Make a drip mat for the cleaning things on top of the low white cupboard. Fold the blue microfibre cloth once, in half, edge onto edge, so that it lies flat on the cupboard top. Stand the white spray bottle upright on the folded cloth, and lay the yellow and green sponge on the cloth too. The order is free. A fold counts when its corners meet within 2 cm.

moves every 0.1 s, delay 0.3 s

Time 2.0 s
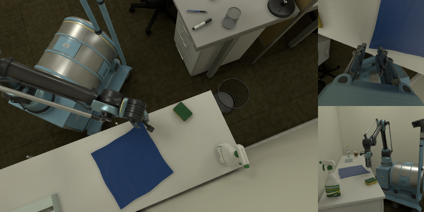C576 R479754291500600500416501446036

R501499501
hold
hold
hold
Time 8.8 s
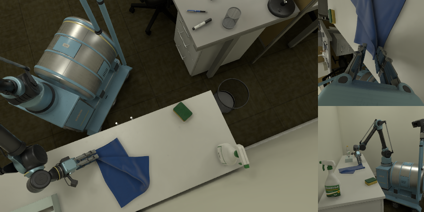C576 R416760248559571539441571461033

R529486502489485506500
R531489501489485505500
R533492501489485505500
R534495501488485505500
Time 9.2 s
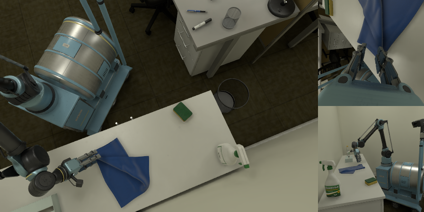C576 R423752247547579539445561443036

R535498501488485506500
R537500501489486506500
R539500501489486505500
R540501502489485505500
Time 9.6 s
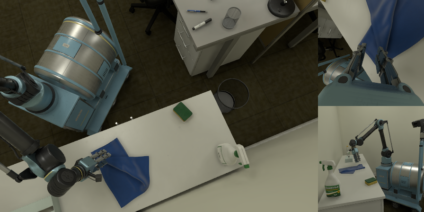C576 R437749247532589533456545422036

R539501502488485505500
R538502501488485505500
R537502501489485505500
R536503501489486505500
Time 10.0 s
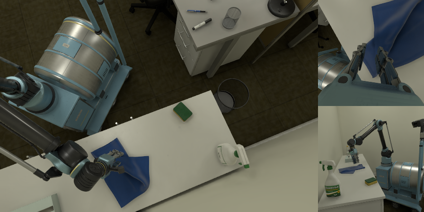C576 R453750247517596524471528408036

R536505501489486505500
R541511501490487505500
R545515501491489504500
R531511501494493502500
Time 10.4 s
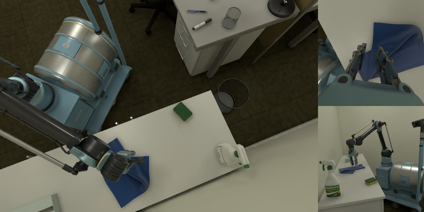C576 R469751247506599510491511401036

R512503501
hold
hold
hold
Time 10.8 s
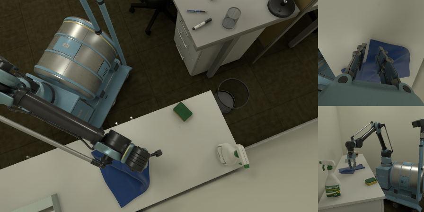C576 R483756247500600500504500400036

hold
hold
R499500500
hold
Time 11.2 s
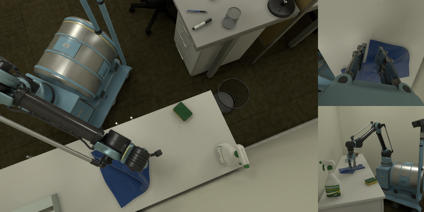C576 R483756247500600500504500400036

hold
R501499501
hold
R501508501500499500500
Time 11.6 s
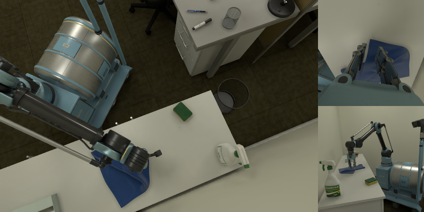C576 R483756247500600500504500400036

R503525502500496500500
R504532502500495500500
R502527502
R501516501
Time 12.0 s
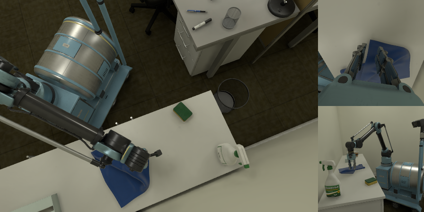C576 R483759247500600500505500400036

hold
R501502500500500500490
R500502498
R501502497500500500482
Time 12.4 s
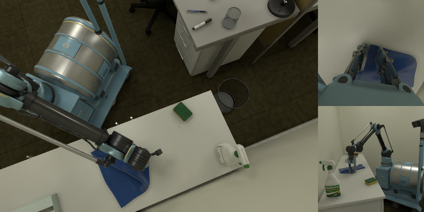C576 R484768248500600500509500400035

R501503497
R501502497501500500492
R501502497
R500502498500500500495
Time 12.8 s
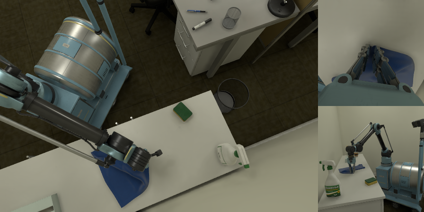C576 R484768247501600499509499400016

R500502498
R501502498
R501502498
R500497497500502500500
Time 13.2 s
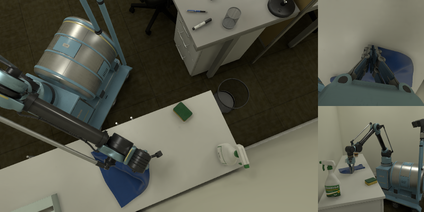C576 R484769245501600500509500400003

R498489495501504498500
R496482494501505497500
R496478495501506496500
R497482497500505497500
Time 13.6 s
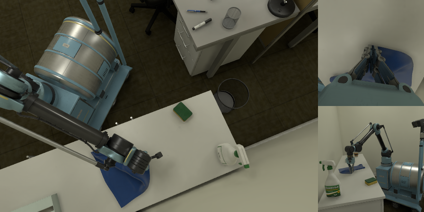C576 R484768244501600500507500400003

R499491498
R500497500
hold
hold
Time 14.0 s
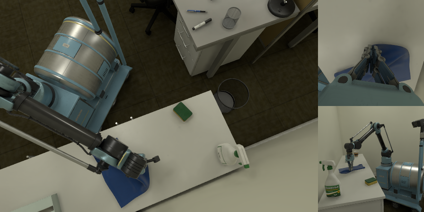C576 R482760242506600501500501400003

hold
R495490494502507496500
R489481486503513491500
R486477483504516489500
R486479483503516490500
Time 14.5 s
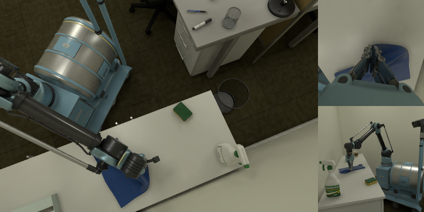C576 R482760242506600501500501400003

R486481482504515490500
R485483482505515490500
R485487481507515489500
R485490481507514489500
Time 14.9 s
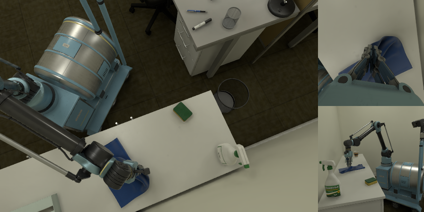C576 R476751234521598503478508403003

R485493479508513489500
R486496479508513490500
R485500476509513490500
R484504474510512489500
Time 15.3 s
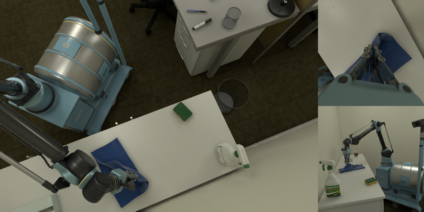C576 R470746226537593507461522411003

R484509471511511489500
R485513470511510489500
R485518468511509490500
R486522467510508492500
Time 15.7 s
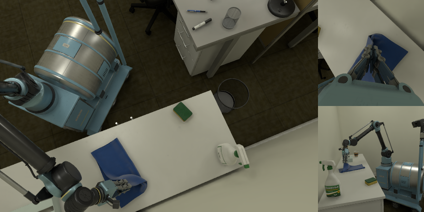C576 R463747215553584511451541423002

R488524470509506494500
R491522476507504495500
R495513486
hold
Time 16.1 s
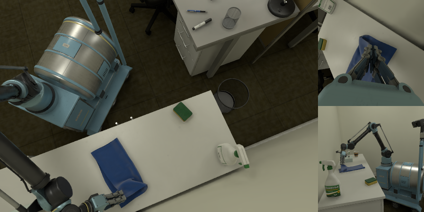C576 R457755201566574516449559438002

hold
hold
hold
hold
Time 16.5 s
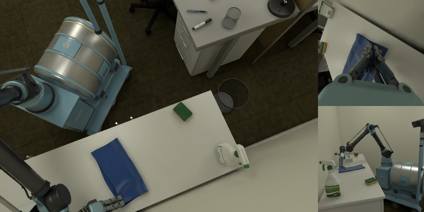C576 R455760196568571518450564442002

R501499501
hold
hold
R501499501
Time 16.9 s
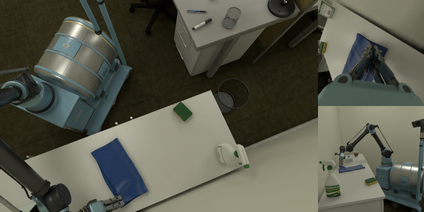C576 R455760196568571518449563441002

hold
R500501499
R498505495
R497507493
R497507494
R498504496500500500515
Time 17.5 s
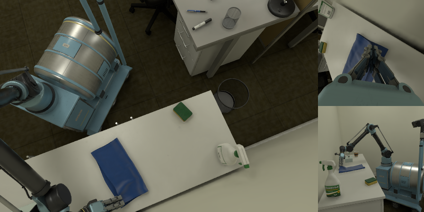C576 R455760196568571518449563441002

hold
R499497499500500500525
R498494500
R494489499500500500504
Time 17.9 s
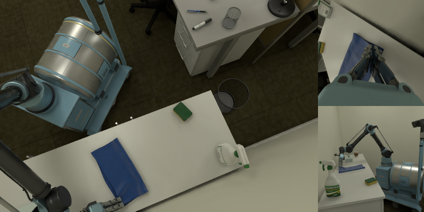C576 R454763193568571518450564441002

R488482498
R495474505498502500506
R513469518493504499500
R530468529490506499505
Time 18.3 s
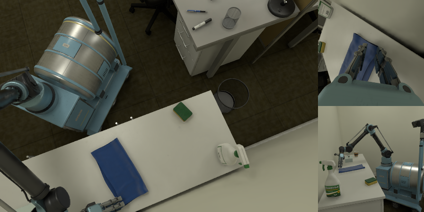C576 R453761192568571518450564441032

R536469532490506500500
R539472532490506500503
R541474531488507499500
R542477531487507499500
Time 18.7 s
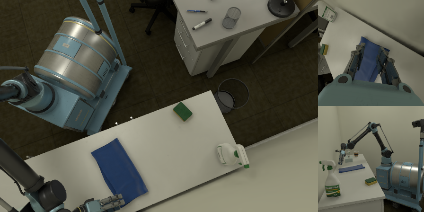C576 R456749198570571509447559439044

R543479532488507499500
R545481531488507499505
R546482531488507498500
R546483530489506498500
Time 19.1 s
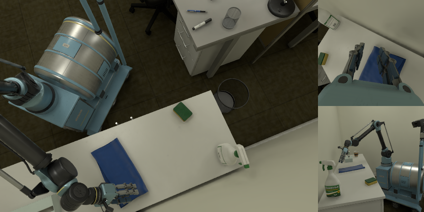C576 R473739211570571491441549436047

R546483530489506499500
R547484531489506499504
R547484531489506499500
R546484530489506499500
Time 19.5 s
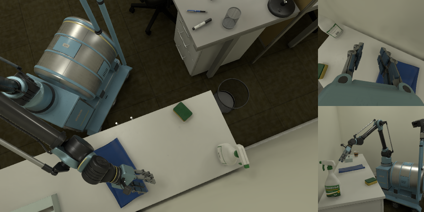C576 R491731223569567473435539434052

R546484531489506499500
R546484531489506499505
R546484530489506499500
R545485530489506499500
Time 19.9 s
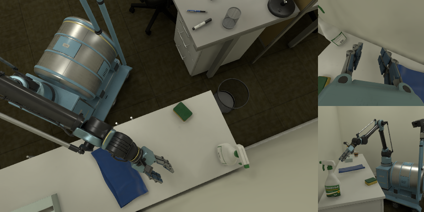C576 R510724235566562456430529435056

R545484530489506499500
R545484530489506499504
R546485529489506499500
R546486529488507499503
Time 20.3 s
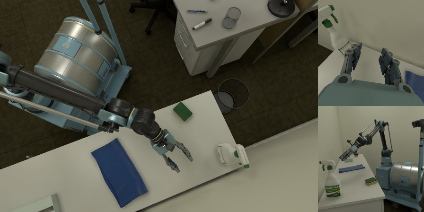C576 R529718247561553441424520438061

R547486528487507499500
R548486527487507499500
R548487525489506499500
R549490521490506499500
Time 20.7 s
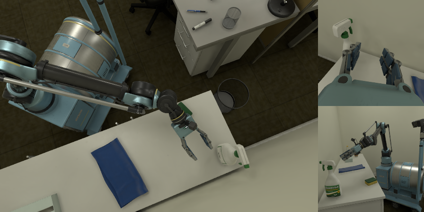C576 R548711259555542428418511443069

R550493515490505500500
R542497510492504500500
R522499504
hold
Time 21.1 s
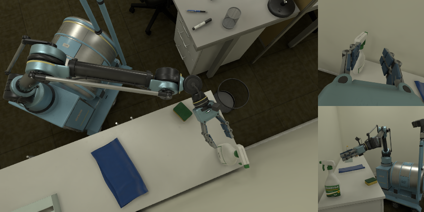C576 R568705270548529417413503450069

hold
R501501500
R505503493
R514507478500501500500
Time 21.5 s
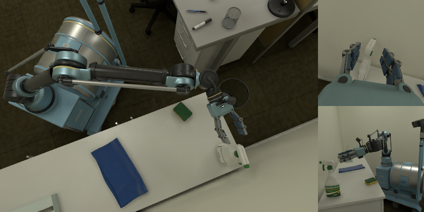C576 R579704272545523414411500454069

R520511466500501500492
R520511463
R517508468499500500490
R514506474
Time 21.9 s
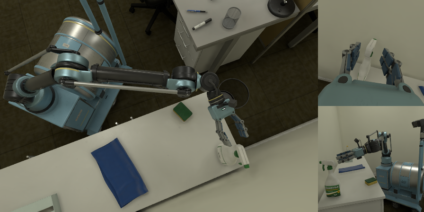C576 R582706268545523414411500454069

R510504483
R505502493
hold
hold
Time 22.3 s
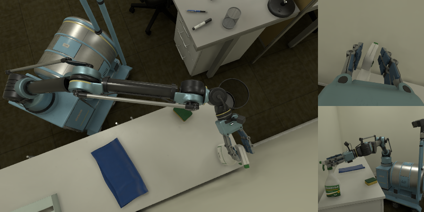C576 R589710254544523413411500455056

R500499501500500500488
hold
hold
R501500501
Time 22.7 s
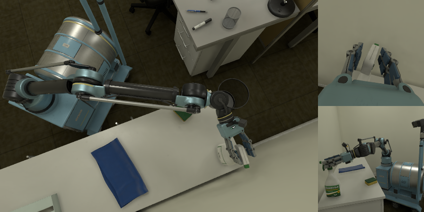C576 R590710252544522413411500455056

R501500501500500500460
R501500501500500500460
R501500501500500500466
hold
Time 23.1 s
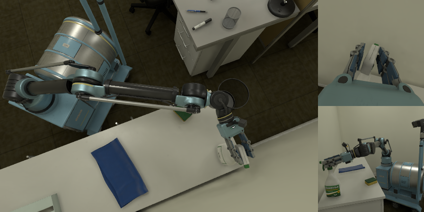C576 R590710252544523413411500455044

R500494501
R500482501
R500470501
R500465501
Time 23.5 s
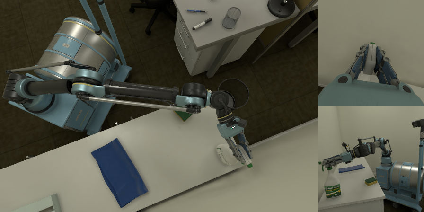C576 R590710252544523413411500455024

R500471501
R501484501
hold
hold
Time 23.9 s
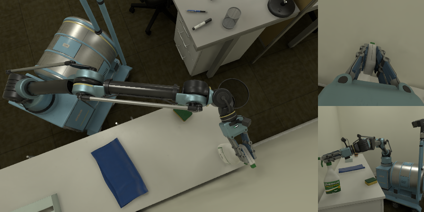C576 R590701252544524413411500455024

R500498502
hold
R499498501
R487497497
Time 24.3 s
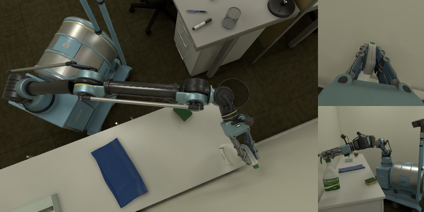C576 R590698252544522413411500455024

R473497493
R463497490
R457497489
R450496487
